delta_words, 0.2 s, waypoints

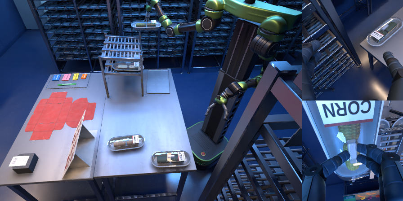R -47 684 1847, -22 97 -12, 9 -10 -99, 9, tips 0 -13 143, 12 14 146, -12 14 146. L 451 965 848, -37 50 -78, -74 34 57, 116, tips 0 68 146, 12 -66 147, -12 -66 147. Base. Camera 1289, 0 69 72, 100 0 0

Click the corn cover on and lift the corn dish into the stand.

R left 66 down 5 near 30 tipaway 0 close 9t500526485i500477489m500477489 L right 0 tipaway 0 close 1t500499500i500500500m500500500 B500500500
